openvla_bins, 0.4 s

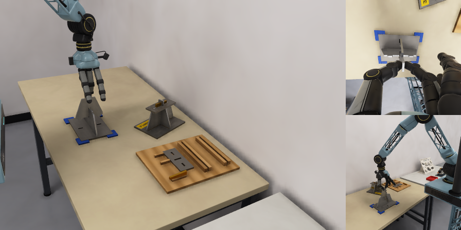R -356 -101 1423, -1 92 39, 51 34 -79, 0, tips 0 -14 175, 30 95 176, 0 9 178, -30 108 170. Camera 1614, 6 -88 -48

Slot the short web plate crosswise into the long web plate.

127 147 138 130 128 129 0 128 128 128 128 128 128 128 128 128 128 128 128
